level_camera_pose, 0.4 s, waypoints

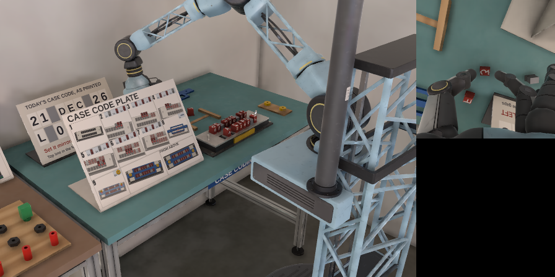R -239 769 1581, 18 98 -9, -44 0 -90, 39, tips 0 -32 175, 30 125 157, 0 30 178, -30 124 157. Base. Camera 830, 0 48 88, 100 0 0
R440692645518598491456500410039t500500500i500500500m500500500r500500500 B500500500

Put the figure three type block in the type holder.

R440698646519598491456500410027t500507499i500497504m500489498r500496504
